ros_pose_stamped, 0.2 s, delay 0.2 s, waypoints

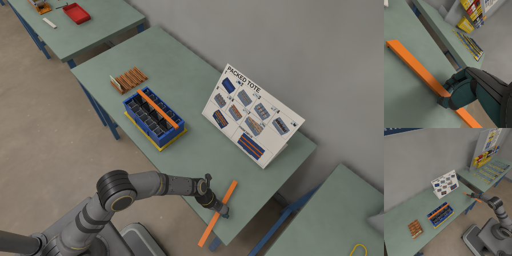R 528 -202 13, 4 0 -100, 25 -97 1, 18, tips 13 23 105, 18 53 105, 3 53 105. Base. Camera 287 -280 1031, 36 38 -85, 73 -69 0
pose: {position: {x: 0.5279, y: -0.2019, z: 0.0126}, orientation: {x: 0.992, y: 0.126, z: 0.019, w: 0.004}}
gripper: {position: 0.0179}
thumb: {thumb_x: 0.0126, thumb_y: 0.0226, thumb_z: 0.1046}
index: {index_x: 0.0179, index_y: 0.0528, index_z: 0.1054}
middle: {middle_x: 0.0035, middle_y: 0.0533, middle_z: 0.1055}
base: {forward: 0.0000, left: 0.0000, turn_left: 0.000}

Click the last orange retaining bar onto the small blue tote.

pose: {position: {x: 0.5280, y: -0.2023, z: 0.0121}, orientation: {x: 0.992, y: 0.126, z: 0.018, w: 0.003}}
gripper: {position: 0.0002}
thumb: {thumb_x: 0.0147, thumb_y: 0.0462, thumb_z: 0.0963}
index: {index_x: 0.0169, index_y: 0.0398, index_z: 0.1003}
middle: {middle_x: 0.0042, middle_y: 0.0438, middle_z: 0.1023}
base: {forward: 0.0006, left: 0.0000, turn_left: 0.000}
